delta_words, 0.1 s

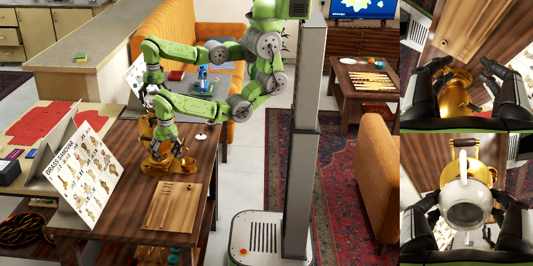R -212 766 1666, 0 100 0, 95 0 -30, 85, tips 19 -52 148, 18 49 147, -18 50 147, -18 -53 146. L -153 890 1417, -4 100 9, -91 0 -41, 50, tips 18 33 147, 18 -33 147, -18 -33 147, -18 33 147. Base. Camera 1111, -1 49 87, 100 2 0

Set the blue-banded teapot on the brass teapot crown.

R right 0 close 15t499506500i500485499m500485499r500519499 L right 0 close 1t500500500i500500500m500500500r500500500
